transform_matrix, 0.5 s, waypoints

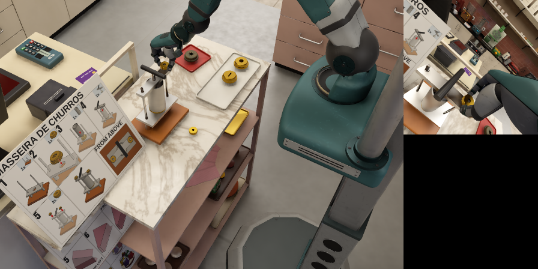R 591 8 218, 0 0 -100, 100 -2 0, 12, tips 15 27 124, 15 65 125, 7 45 63. Base. Camera -27 812 1135, 32 -53 -78, -86 -51 0
matrix: 0.019 1.000 0.000 0.591 1.000 -0.019 0.004 0.008 0.004 0.000 -1.000 0.218; gripper: 0.012; thumb: 0.015 0.027 0.124; index: 0.015 0.065 0.125; middle: 0.007 0.045 0.063
base: 0.000 0.000 0.000

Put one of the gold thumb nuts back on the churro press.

matrix: 0.250 0.967 0.038 0.591 0.953 -0.253 0.167 0.007 0.171 -0.005 -0.985 0.216; gripper: 0.000; thumb: 0.016 0.040 0.121; index: 0.017 0.053 0.122
